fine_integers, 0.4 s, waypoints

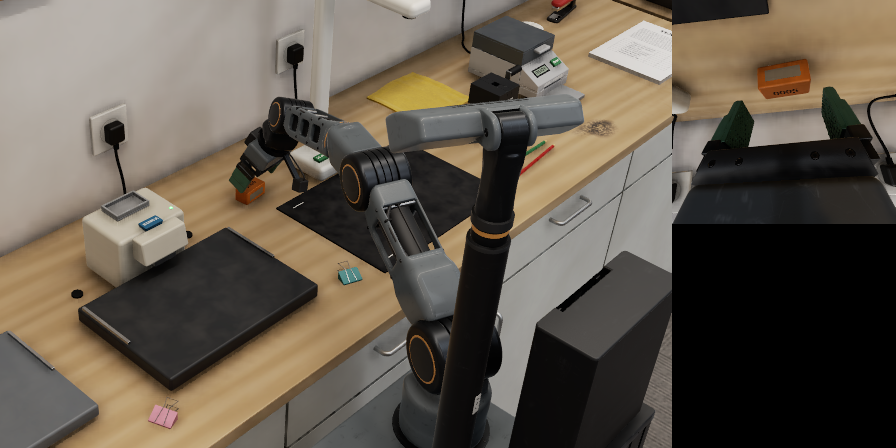R 718 -217 59, 47 6 -88, -12 99 0, 86. Camera -565 1057 1245, 52 -62 -58, -74 -67 6
71835,-21748,5923,-1556,26409,411,8553

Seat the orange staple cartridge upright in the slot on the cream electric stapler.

73180,-21496,3292,-1672,26410,444,8553
